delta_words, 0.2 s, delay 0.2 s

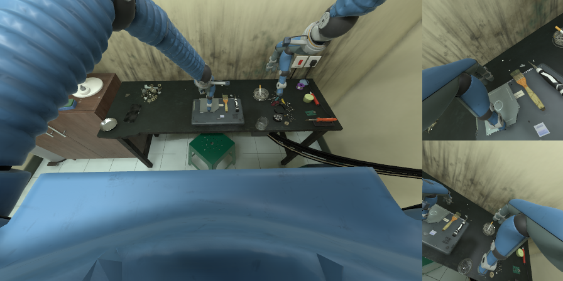R 313 437 616, 0 100 0, -2 0 100, 154, tips 26 -17 196, 37 167 199, 7 168 200, -22 168 194. L -16 672 732, 0 100 0, 2 0 -100, 142, tips 26 10 198, 42 -159 200, 11 -158 199, -18 -65 106. Camera 1486, 0 86 51, 100 0 0

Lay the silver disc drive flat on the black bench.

R right 0 tipaway 0 L right 1 up 1 near 5 cw 1 close 1t500500500i499500500m500500500r500500500
